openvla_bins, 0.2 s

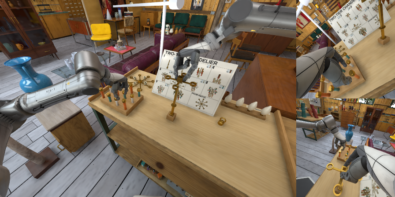R 136 -91 470, -22 91 34, -86 -34 38, 7, tips 16 33 134, 17 66 136, 7 48 68, -11 47 60. L -135 -19 585, 0 74 68, -54 57 -62, 21, tips 14 -24 134, 16 -76 135, 7 -47 80, -10 -43 71. Base. Camera 1335, 0 -74 -68

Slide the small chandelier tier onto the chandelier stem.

126 135 137 128 133 132 0 128 128 128 128 128 128 128 128 128 128 128 128 128 128 128 128 128 128 52 128 128 128 128 128 128 128 128 128 128 128 128 128 128 128
